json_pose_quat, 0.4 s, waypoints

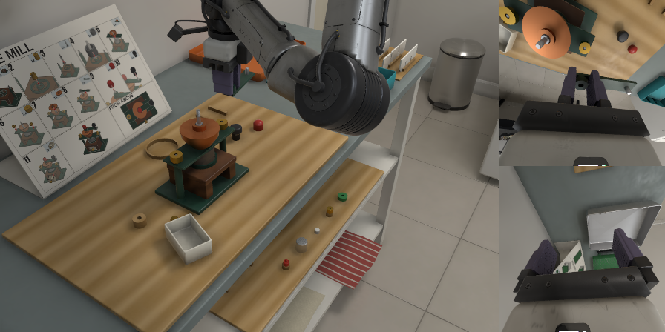R 583 -213 1225, 0 0 -100, 0 100 0, 94. L 115 25 1071, 1 -3 -100, -99 -15 -1, 21. Base. Camera 829 525 1526, -68 -42 -60, -53 85 0
{"right": {"position": [0.583, -0.213, 1.225], "rotation": [0.000, 0.000, 1.000, -0.001], "gripper": 0.094}, "left": {"position": [0.115, 0.025, 1.071], "rotation": [0.005, 0.759, -0.650, 0.014], "gripper": 0.021}, "base": [0.000, 0.000, 0.000]}

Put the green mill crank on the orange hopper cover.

{"right": {"position": [0.583, -0.214, 1.226]}, "left": {"position": [0.183, -0.001, 1.084], "rotation": [-0.004, 0.696, -0.718, -0.003], "gripper": 0.013}}
